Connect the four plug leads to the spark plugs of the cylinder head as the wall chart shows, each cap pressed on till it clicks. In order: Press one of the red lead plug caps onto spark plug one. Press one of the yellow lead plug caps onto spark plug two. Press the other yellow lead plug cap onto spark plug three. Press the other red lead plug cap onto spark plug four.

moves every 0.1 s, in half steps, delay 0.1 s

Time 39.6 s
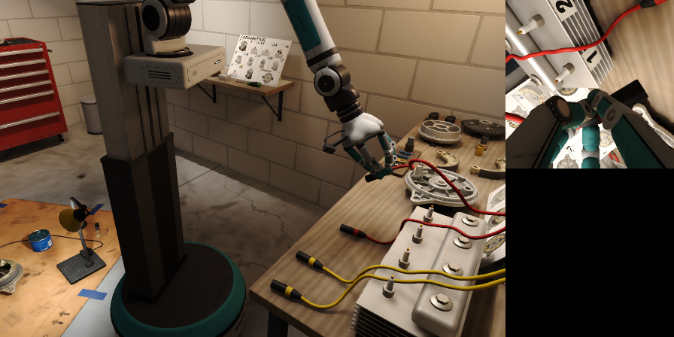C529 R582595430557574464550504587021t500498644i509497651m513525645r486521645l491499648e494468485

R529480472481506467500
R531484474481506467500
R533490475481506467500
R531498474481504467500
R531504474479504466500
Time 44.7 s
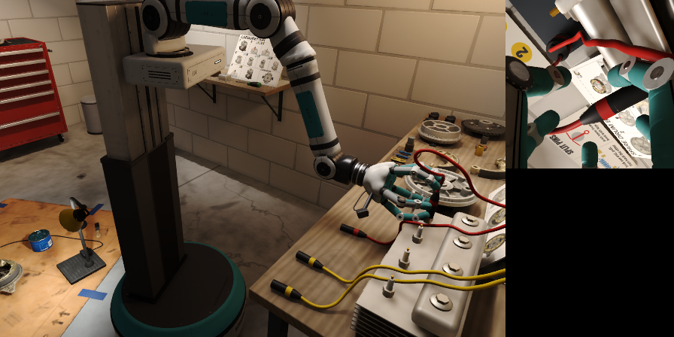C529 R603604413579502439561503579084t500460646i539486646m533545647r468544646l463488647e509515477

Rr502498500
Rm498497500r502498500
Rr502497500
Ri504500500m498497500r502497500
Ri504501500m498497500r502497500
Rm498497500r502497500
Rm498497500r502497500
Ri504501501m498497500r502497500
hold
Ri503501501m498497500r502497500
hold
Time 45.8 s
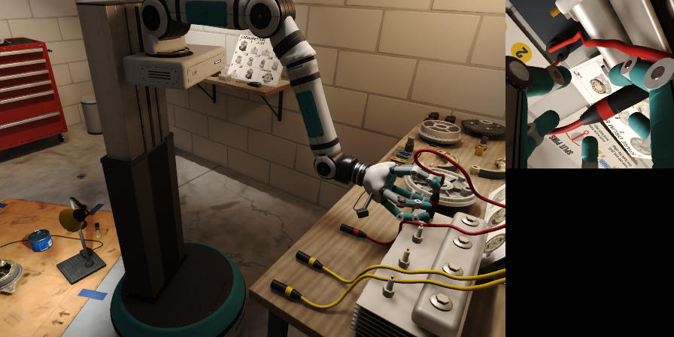C529 R602605413579502439561503579071t500460646i539487647m527537647r474536647l463488647e509515477

Rm498497500r502497500
Ri503501500m498497500
Rm498497500r502497500
R496500501
R488496506503500505500i503501500m498498500
R477492511509500512500
R467484511514500520500i501500500
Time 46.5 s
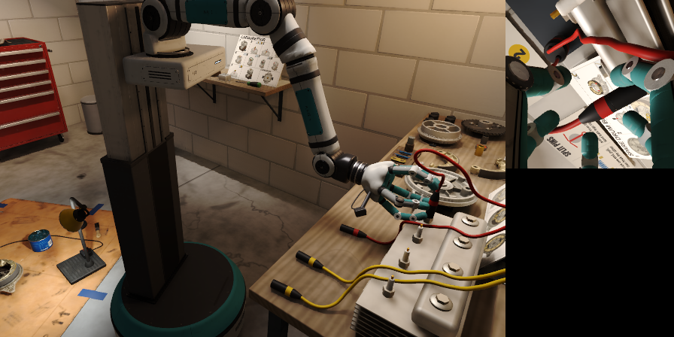C529 R600604414579508439561503579065t500460646i541489647m524533647r477532646l463488647e509510477

R459482509516498526500i498499500
R455484506516498528500m500499500
R450488503517500531500i497499500
R447490500517500531500
R441490497517500531500
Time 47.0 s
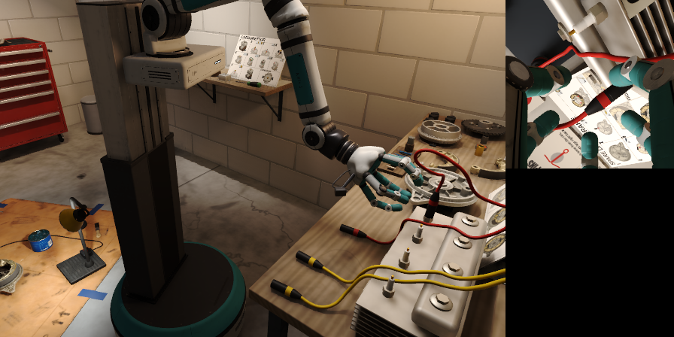C529 R588602416573538444559507581064t500460646i538487647m524532647r477532646l463488647e502488477

R436492491519502531500
R433494488520502529500
R429496486518502529500
R428498483517504531500
R426500481520504529500
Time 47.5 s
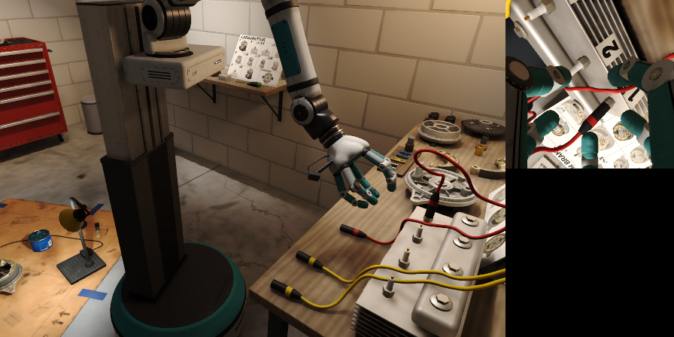C529 R569602412557566451558509581064t500460646i538487647m524532647r477532646l463488647e492473476

R426502481520504529500
R427508479520506527500
R429514479523506526500
R433520478523506526500
R436526477523508526500
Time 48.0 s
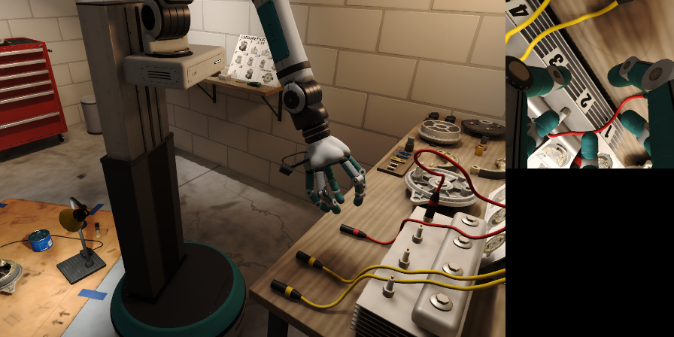C529 R549606407535587465560508580064t500460646i538487647m524532647r477532646l463488647e484469472

R438532475525508526500
R440536476525506524500
R447542480525506524500
R455548481525504524500
R467558484526502522500
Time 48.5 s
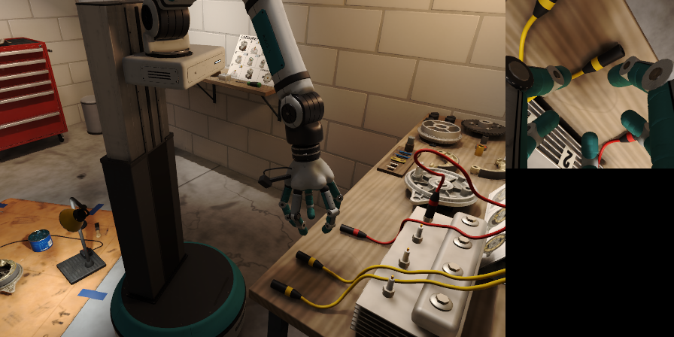C529 R533618402511598486563504578064t500460646i538487647m524532647r477532646l462488647e483480462

R476562488524502520500
R483554494517502514500
R488540497510500509500
R494520501
hold
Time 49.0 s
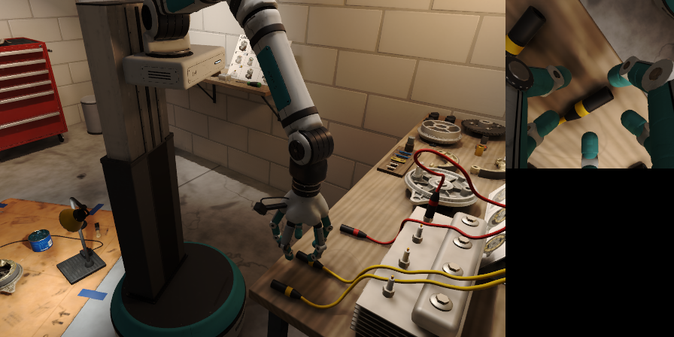C529 R529631400500600501563500577064t500460646i538487647m524532647r477532646l463488647e485495456

hold
hold
hold
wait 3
R508504500
R519510496
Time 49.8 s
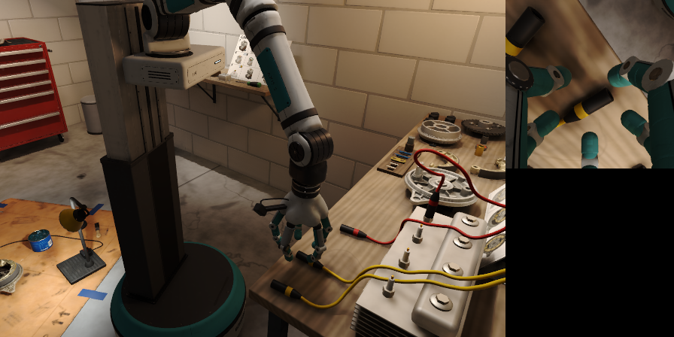C529 R529631400500600500563500577064t500460646i538487647m524532647r477532646l463488647e485495456

R531522491500502500500
R536530488
R529532490
R518528494
R507520497
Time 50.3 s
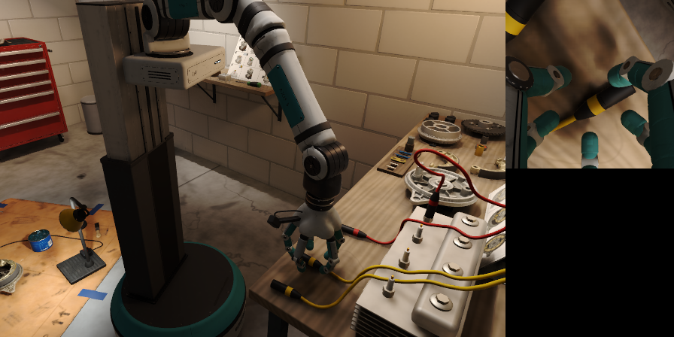C529 R537639397499600501564500577064t500460646i538487647m524532647r477532646l463488647e489508455

R501512502
R499504504
hold
hold
Rt500501500i498501500m498498500r501499500l502500500
Rt500504500i495502500m497496500r503496500l505501500
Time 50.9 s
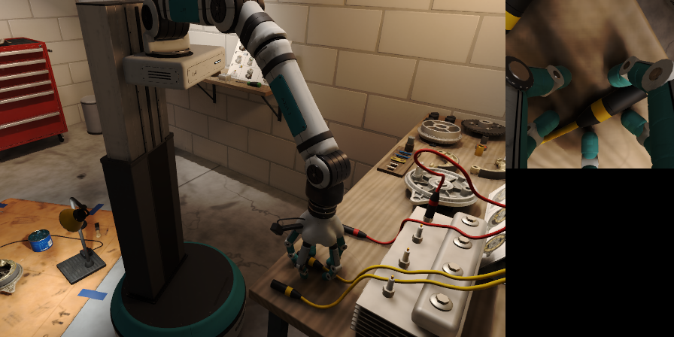C529 R538641397500600500564500577064t500460646i538487647m524532647r477532646l463488647e490510455

Ri495502500m497496500
Rt500504500i494502500m497496500r503496500l505502500
Rt500504500i494502500m497496500r503496500l505502500
Rt500504500i494502500m497496500r503496500l505502500
Rt500504500i494502500m497496500r503496500l505502500
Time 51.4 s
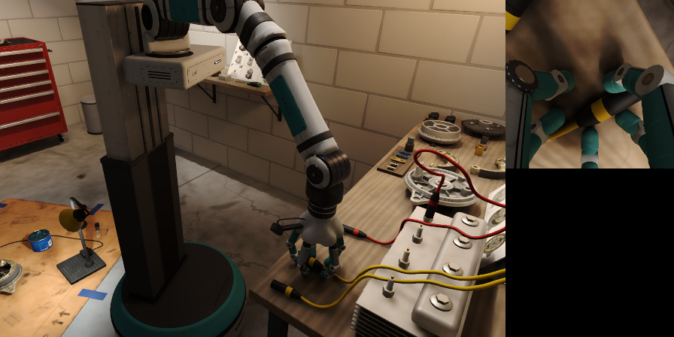C529 R538641397500600500564500577050t500467646i529490647m519526647r481526647l470490647e490510455

Rt500504501i494502500m497496500r503496500l505502500
Rt500504500i494502499m496496499r503496500l505502500
Rt500505500i494502499m500500499r503496500l505501500
Rt500506500i494503499r503496500l505501500
Ri495503500m502500500r503496500l505502500
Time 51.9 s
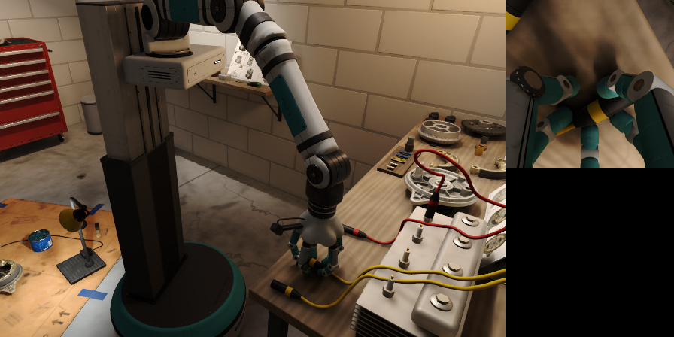C529 R538641397500600500564500577039t500473647i522492647m516525646r485521647l477492647e489510455

Rt500505500i495503500r501498500l505502500
R498498501t500505500i494503500m501500501r500500499l505502500
Rt500505500i493503499m501500500l505502500
Rt500505500i493503499l506502500
Rt500505500i493504499r500499500l506502500
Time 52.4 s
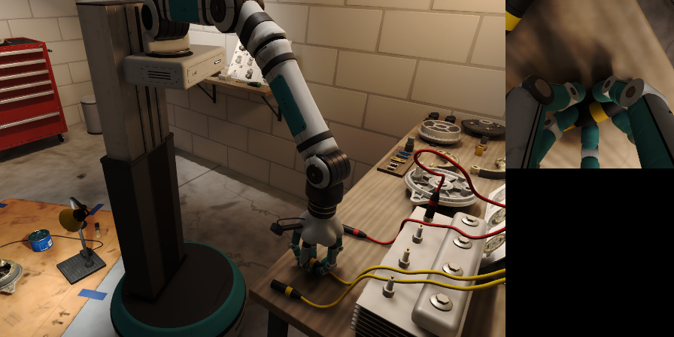C529 R538641397500600500564500577035t500481647i517493648m517526647r485522647l483494648e489510455

Rt500505500i493504499r500499500l507502499
Rt500505500i492504499r500499500l507503499
Rt500505500i492504498l507503499
Rt500506500i491505501l507503499
Rt500506500i491505500l509504501
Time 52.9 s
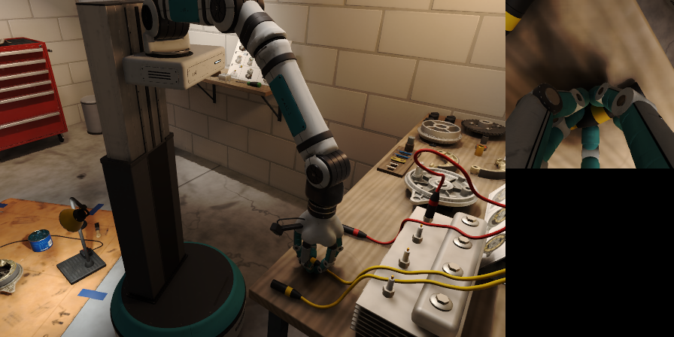C529 R538641397500600500564500577033t500487647i512494649m518527647r485523647l488495648e489510455

Rt500507499l503502498
Rt500507498i493504497l504502497
Rt500511493i482507490m493488495r507488494l517505489
Rt500520485i467512476m484476486r516476484l531510477
Rt500529477i454515459m477466474r523466472l542513462
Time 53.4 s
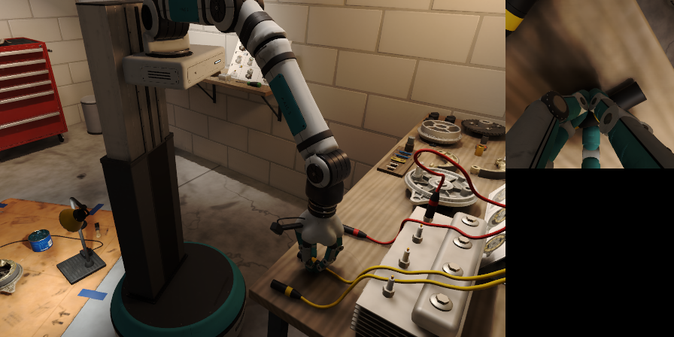C529 R538641396500600500564500577029t500491647i508497651m517526647r486523647l491498649e489510455

Rt500530475i452516453m476464471r524464468l543513457
Rt500528477i453516454m480466473r523465470
Rm482467475
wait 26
R500498502
R500484502499500498500
R500462502497500497500
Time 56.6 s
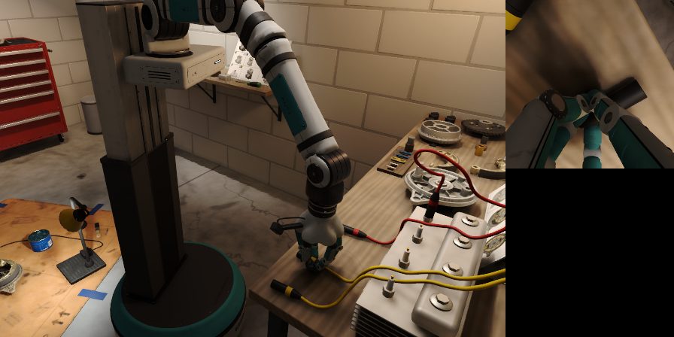C529 R538640397500600500564500577023t500493645i507497651m512524644r488522646l492498648e489509455

R503430503490502491500
R509410506483502486500
R515406508478502480500
R519412508474502478500
R525420508474500478500
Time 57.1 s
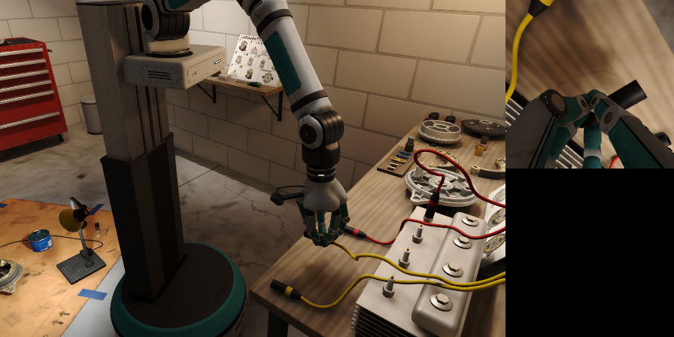C529 R541621397512598486565503576023t500493645i507497651m512524644r488522646l492498648e487489460

R529426509476500478500
R531436509477500476500
R533442508477498474500
R536450506477498474500
R537456507475498476500
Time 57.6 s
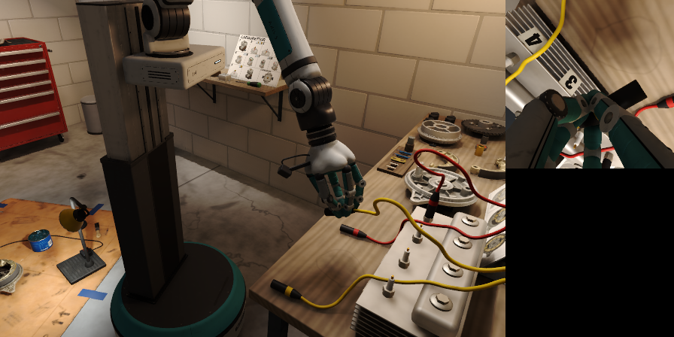C529 R552601398536585462566505575023t500493645i507497651m512524644r488522646l493498648e483470470

R539462509477498474500
R539466507477498474500
R542472506477496474500
R544476504477496474500r521466471
R545482502478496472500
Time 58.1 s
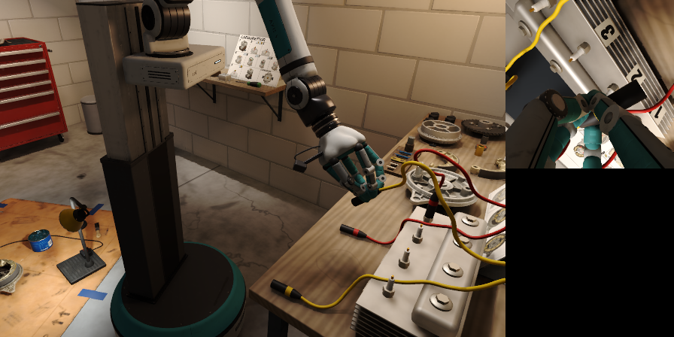C529 R564592399555564447565506575023t500493645i507497651m512524644r488522646l493498648e486469474

R545488500480496473500
R543492500480496473500
R541498499480496471500
R539502499480494471500
R538504496480494471500
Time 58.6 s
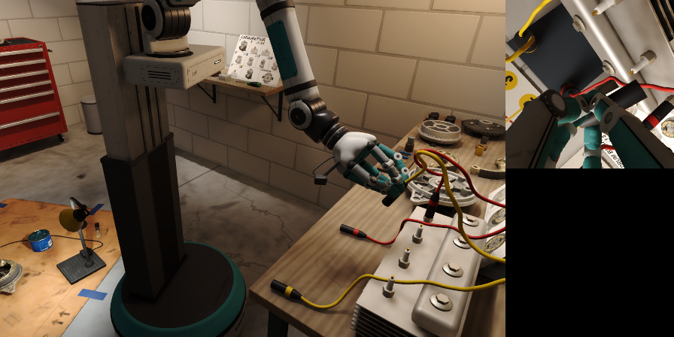C529 R577590399571537440563503577023t500493645i507497651m511524644r488522645l493498648e493480471

R536510494480496471500
R533514491480498471500l542513458
R529516488482498471500
R527518488482496473500
R521516490487498478500
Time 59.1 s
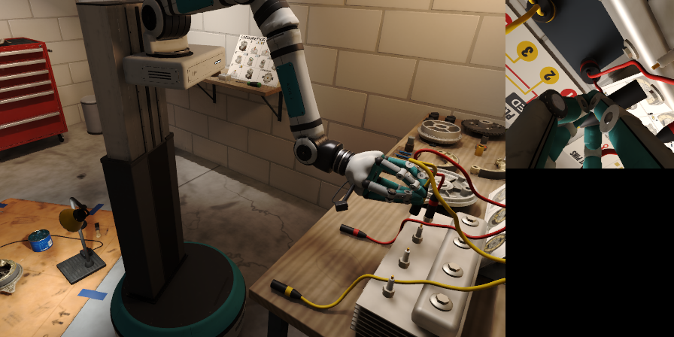C529 R586593396578509438562500579023t500493645i507497651m511524644r489522645l493498648e498496468

R512512493491498486500
R505504495
R500500498499500498500
hold
R498498501
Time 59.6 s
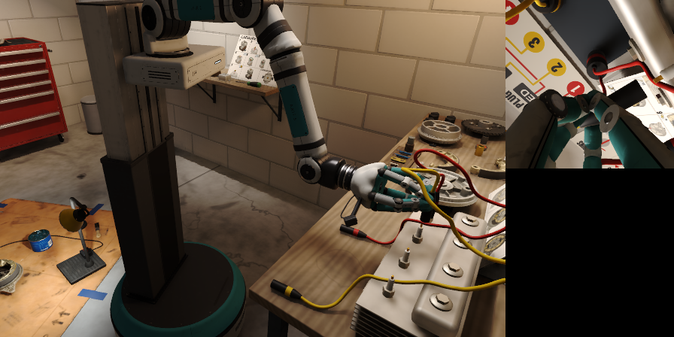C529 R589595395579498439561499579023t500493645i507497651m511524644r489522645l493498648e500508466

hold
hold
hold
hold
R496498501
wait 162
R500500500501500504500
R500508500502500509500
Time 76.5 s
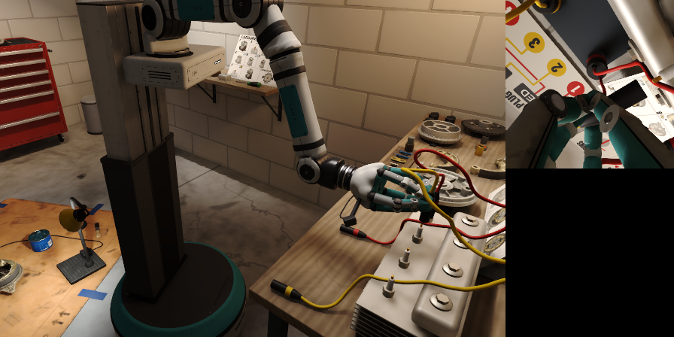C529 R589595394579499439561500579023t500493645i507497651m511524644r489522645l493498648e500508466

R500520500500500508500
R500530502501500506500
R500534502
R498532501
R498530501
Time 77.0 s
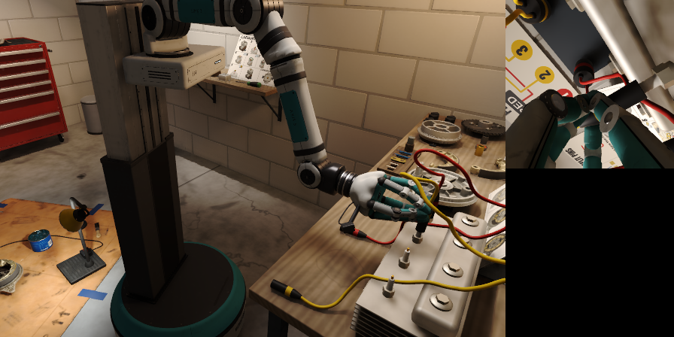C529 R589602394579503439561502579023t500493645i507497651m511524644r488522645l493498648e501512466

R500530502
R499532504
R499532504
R499514504
R499506504
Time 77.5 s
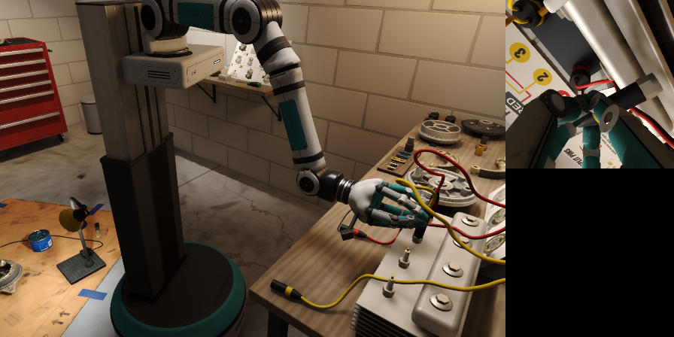C529 R589606394579502439561502579022t500493645i507497651m509524644r487521645l492497649e501517465

R499500504
R499496504
R500494502
hold
hold
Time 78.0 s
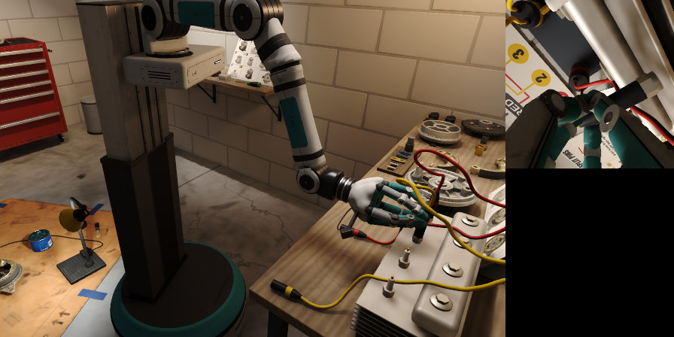C529 R589605394579504439561502579022t500493645i507497651m510524644r488521645l493498648e501515465

hold
hold
Rr521466471
hold
hold
hold
hold
R500496502
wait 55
Rt500526479i456516458m483470476r520467473l540513460
Rt500510490i475509480m490480487r512478485l522507480
Rt500481502i502500492m503498499r497498498l488496498
Rt500471502i529492497m511509502r489510501l472491499
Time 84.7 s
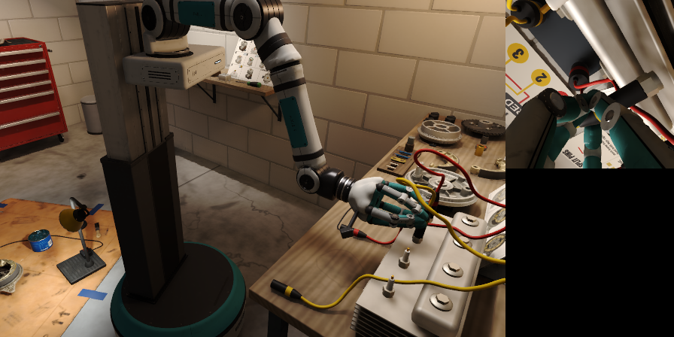C529 R589605394579504439561502579023t500491645i508495650m510523644r488521645l492497648e501515465

Rt500476502i532493498m513512503r487513502l473493500
R496500501t500481500i535493496m514512503r487514502l474493500
Ri517496498m507505501r495506501l488496499
Rt500495500i504499500m502500501l494498500
Rm499498500r501499500l499500500
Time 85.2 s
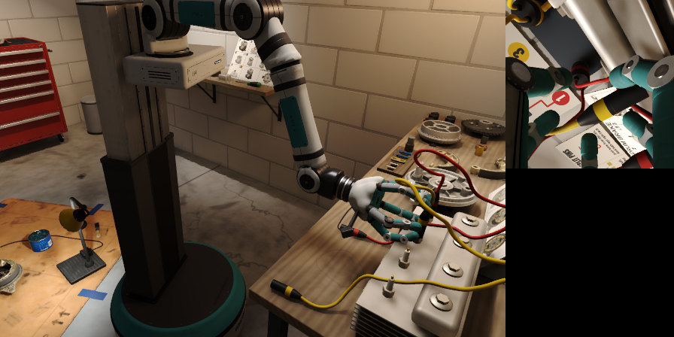C529 R589605395579503439561502579066t500461646i540487645m525534647r475533646l462487646e501515466

Ri499500502
R495498503501500502500
R484492507504502507500i499500500
R473486510507502514500
R465486510513502526500
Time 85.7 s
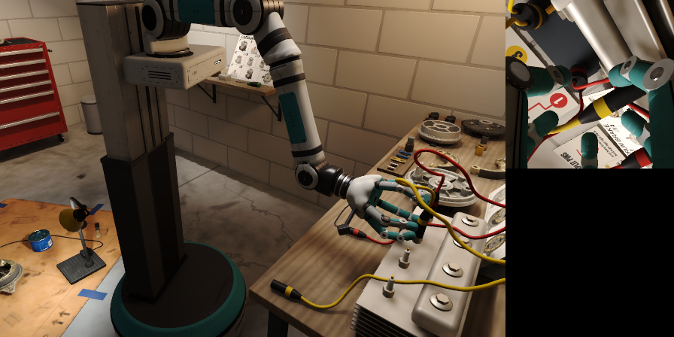C529 R586604396578510439561503579065t500460647i538487647m524532647r476533646l462488646e500509466

R459484509515502532500
R452484505517504535500
R446488502517504535500
R441490499517504535500
R433492495519506535500
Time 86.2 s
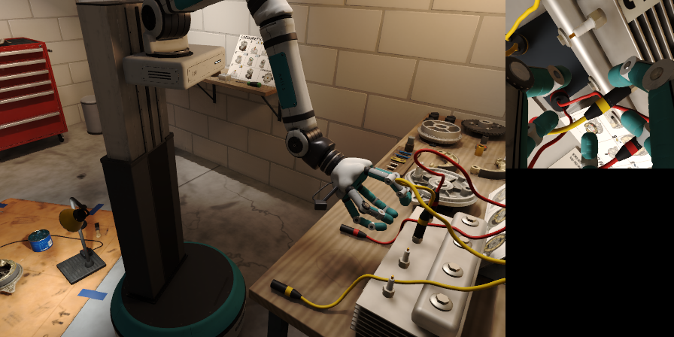C529 R572603397568543440562511578065t500460647i538487647m524532647r476532646l462488646e493487467

R427494489519506533500
R424496484519506533500
R419496477521506534500
R418498473523506532500
R417504470524506530500
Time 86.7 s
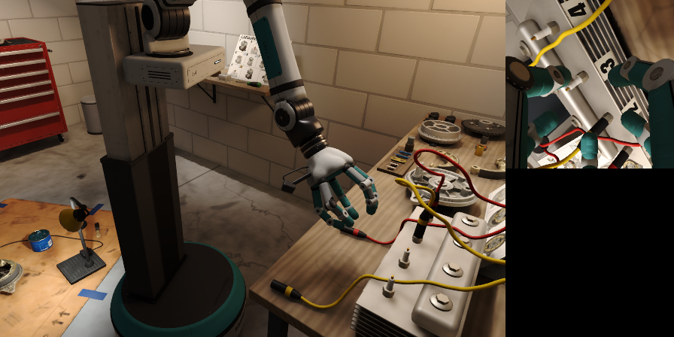C529 R553603392549569447562516577065t500460647i538487647m524532647r476532646l462488646e485475468

R417512468524506530500
R417518466524504530500
R419522467526502529500
R422530465529502527500
R428536465529500525500
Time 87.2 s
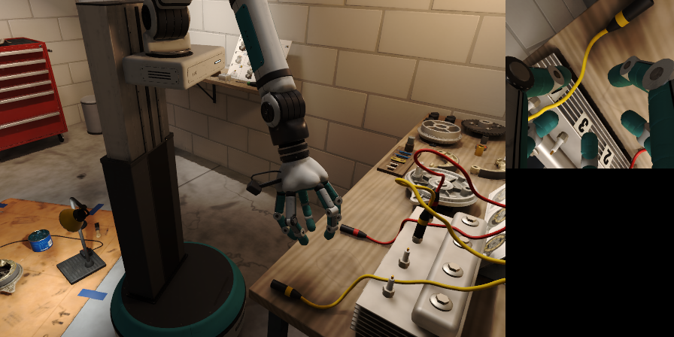C529 R528610383523592467560513579065t500460647i538487647m524532647r476532646l462488646e476476460

R436544467529498525500
R447552473529498523500
R457562482530494521500
R468564488527492518500
R479556493520494513500
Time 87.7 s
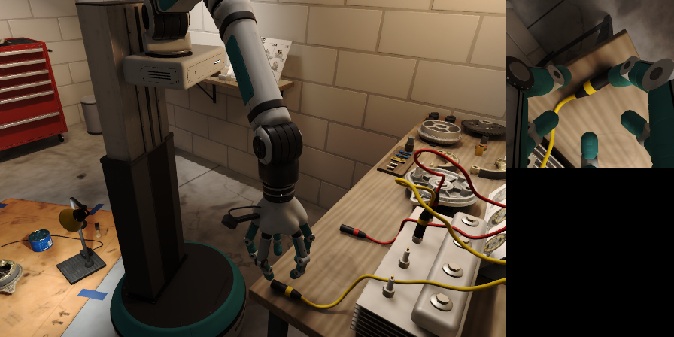C529 R515624377505600493555503583065t500460647i538487647m524532647r476532646l462488646e474492450

R490540498511498507500
R496518501503500503500
hold
R499498504500500500500
hold
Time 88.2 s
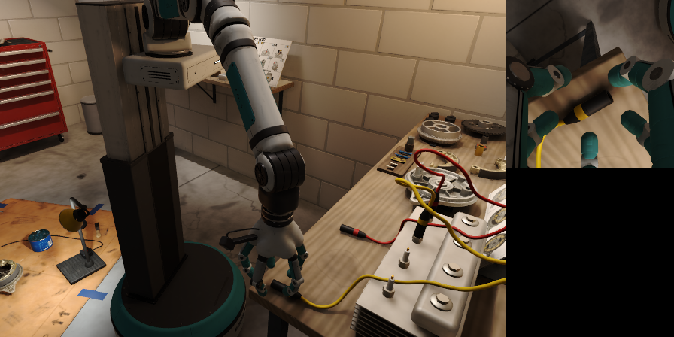C529 R513631376500600501554500584065t500460647i538487647m524532647r476532646l462488646e475505446

R500498502
hold
hold
R500496502
R501496502
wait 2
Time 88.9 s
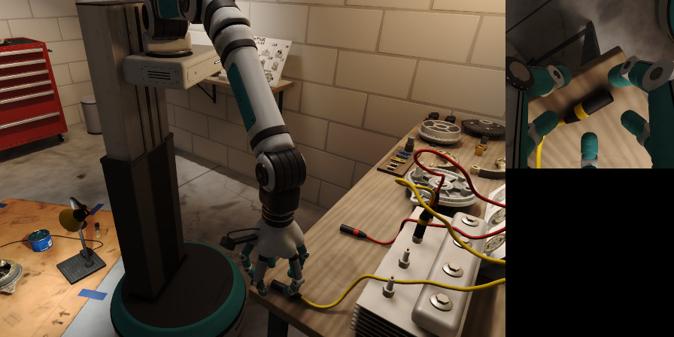C529 R513631376500600501554500584065t500460647i538487647m524532647r476532646l462488646e475505446

R508504500
R519510498
R532520495
R539526493
R531530497
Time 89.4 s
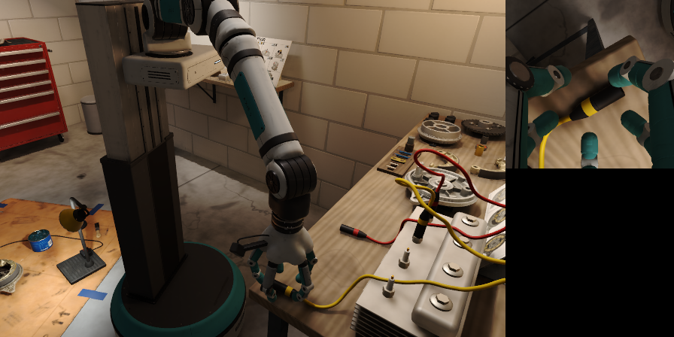C529 R519635375500600501554500584065t500460647i538487647m524532647r476532646l462488646e477511446

R518528500
R506520501
R500512500
R500504500
hold
